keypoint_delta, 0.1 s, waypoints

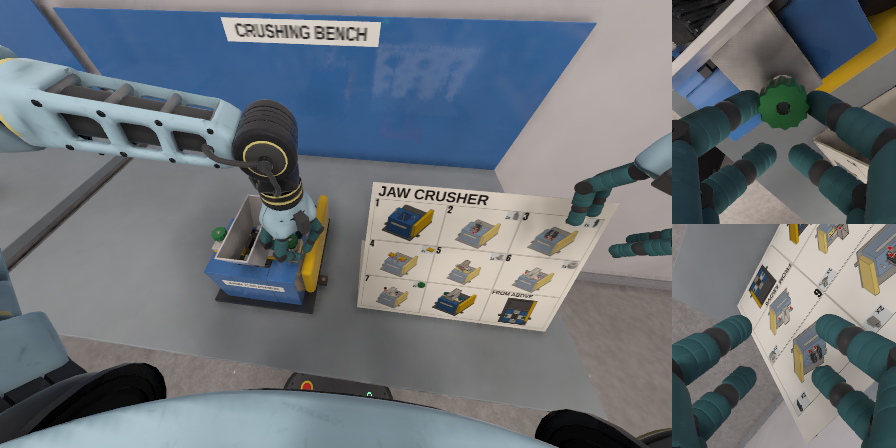R 355 235 173, 1 100 0, -42 0 91, 36, tips 19 -26 131, 19 26 131, -19 26 131, -19 -26 131. L -76 365 227, 0 100 0, 72 0 69, 24, tips 19 19 131, 19 -21 131, -19 -13 129, -19 11 129. Camera 549, 0 80 61, 100 0 0

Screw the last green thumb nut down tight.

R500500500502500496498500504t500500501i500500500m500500500r500501500 L500500500488500491512500509t500498499i500502499m500497500r500503501
